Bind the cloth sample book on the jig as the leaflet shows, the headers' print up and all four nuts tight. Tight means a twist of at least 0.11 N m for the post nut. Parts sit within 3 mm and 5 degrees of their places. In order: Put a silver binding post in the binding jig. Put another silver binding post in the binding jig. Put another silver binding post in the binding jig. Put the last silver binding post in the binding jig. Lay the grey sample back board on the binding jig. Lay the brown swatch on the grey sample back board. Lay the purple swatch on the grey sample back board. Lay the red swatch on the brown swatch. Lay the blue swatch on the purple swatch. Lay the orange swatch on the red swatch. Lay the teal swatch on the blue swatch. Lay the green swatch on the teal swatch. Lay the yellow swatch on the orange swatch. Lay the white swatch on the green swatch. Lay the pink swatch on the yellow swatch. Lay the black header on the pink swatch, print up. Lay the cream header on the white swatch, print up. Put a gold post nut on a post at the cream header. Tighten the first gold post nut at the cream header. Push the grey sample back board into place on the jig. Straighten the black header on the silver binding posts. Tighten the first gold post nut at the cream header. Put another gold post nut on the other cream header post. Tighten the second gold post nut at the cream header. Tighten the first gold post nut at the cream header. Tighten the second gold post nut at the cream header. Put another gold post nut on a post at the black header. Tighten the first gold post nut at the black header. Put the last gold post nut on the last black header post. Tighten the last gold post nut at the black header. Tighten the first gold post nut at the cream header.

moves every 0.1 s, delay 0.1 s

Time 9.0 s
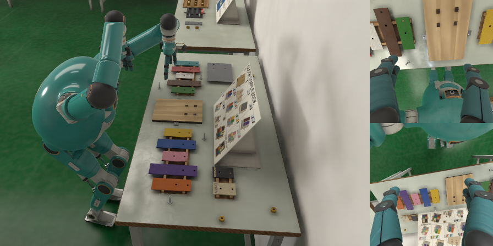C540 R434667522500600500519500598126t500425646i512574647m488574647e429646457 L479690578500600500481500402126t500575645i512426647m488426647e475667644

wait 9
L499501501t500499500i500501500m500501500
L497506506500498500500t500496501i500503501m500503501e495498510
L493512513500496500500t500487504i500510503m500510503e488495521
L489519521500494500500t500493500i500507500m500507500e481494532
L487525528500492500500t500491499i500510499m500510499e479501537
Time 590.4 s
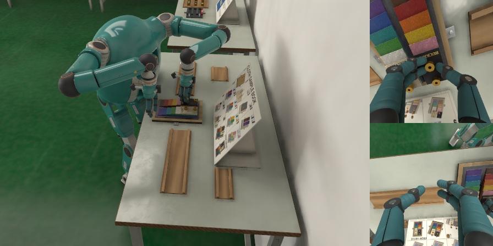C540 R462705513501600500511500599023t500479645i512519646m488520647e390661494 L500727569500600500542500591017t500517645i512483646m488483646e545668629

L500498500500465500500t500502500i500498500
L500499500500455500500t500503501m500498501
L499499500500451500500m500498501
L499499500500450500500e500496499
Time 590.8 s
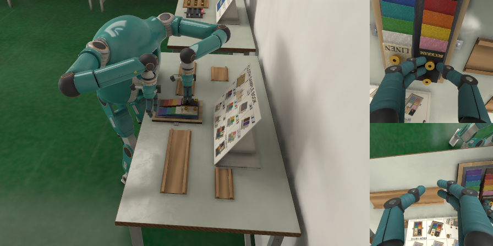C540 R462705513501600500511500599023t500479645i512519646m488520647e390661494 L500726569500600500486500599020t500519645i512482646m488482646e545668629

L499499499500450500500t500501500e500495499
L499499499500450500500
L500499499500449500500
L500500500500450500500
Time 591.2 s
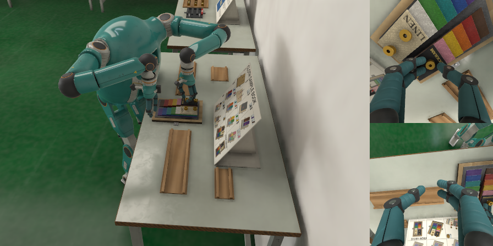C540 R462705513501600500511500599023t500479645i512519646m488520647e390661494 L500725569500600500421500562022t500520645i512481646m488481646e545667628

L500500500500450500500
L500500499500450500500i500499500
L500501499500449500500
L500501499500449500500e499496500
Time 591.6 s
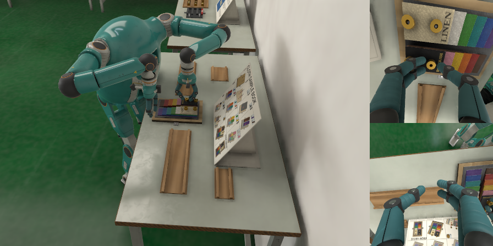C540 R462705513501600500511500599023t500479645i512519646m488520647e390661494 L500726568500600500400500490022t500520645i512481646m488481646e545667628

L500500499500450500500
L500499499500450500500
L500501500500449500500
L501500500500449500500
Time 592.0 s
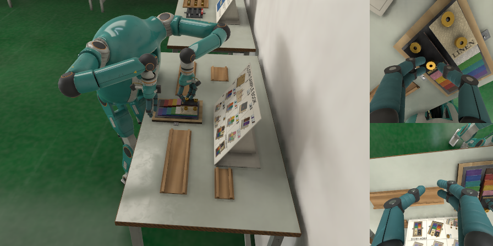C540 R462705513501600500511500599023t500479645i512519646m488520647e390661494 L500726568500600500435500424022t500520645i512480646m488481646e544666628

L501499500500450500500
L501500499500450500500
L501500499500449500500e500496499
L501500500500450500500e500495499
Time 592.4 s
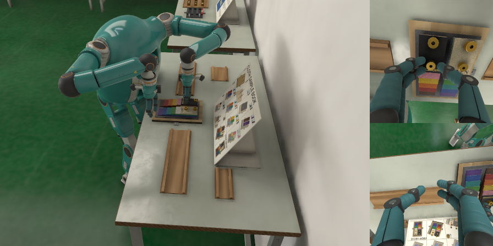C540 R462705513501600500511500599023t500479645i512519646m488520647e390661494 L500726568500600500507500400022t500520645i512480646m488481646e545666628

L501500501500450500500e500497500
L500500500500450500500
L500501500500449500500
L500501500500449500500
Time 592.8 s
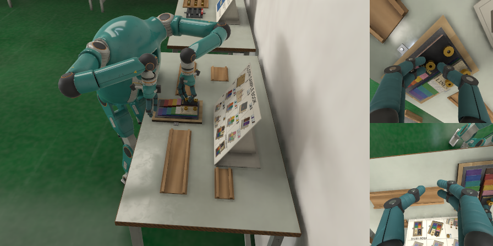C540 R462705513501600500511500599023t500479645i512519646m488520647e390661494 L501726568500600500574500433022t500520645i512480646m488481646e545664628

L500501501500450500500
L501502501500450500500
L501502501500450500500
L501501501500451500500e500496501
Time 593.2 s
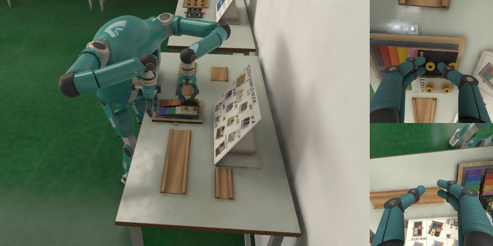C540 R462705513501600500511500599023t500479645i512519646m488520647e390661494 L501726568500600500600500503022t500520645i512480646m488481646e545664628

L500501501500460500500
L500501500500472500500
L500501500500485500500
hold
